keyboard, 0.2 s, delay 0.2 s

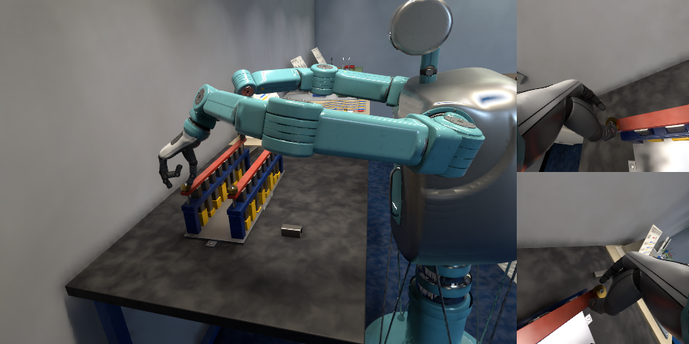R -94 347 1175, 1 100 0, -21 0 98, 24, tips 15 20 124, 16 73 125, 6 45 66. L -228 338 767, -2 100 1, 99 1 15, 20, tips 16 -24 123, 15 -76 125, 7 -43 75. Base. Camera 502, -3 39 92, 100 8 0

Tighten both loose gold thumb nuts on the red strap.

R> q20 z5 index 0 -1 0 middle 0 -1 1 L> r1 q5 z34 thumb 0 -1 0
